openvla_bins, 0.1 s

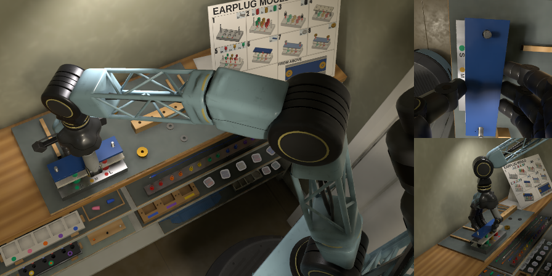R -302 47 1108, -12 49 86, -52 -77 37, 44, tips 0 -34 175, 30 33 178, 0 33 178, -30 33 177. Camera 1108, 12 -49 -86

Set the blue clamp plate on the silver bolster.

128 129 129 128 128 128 44 128 128 128 128 128 128 128 128 128 128 128 128
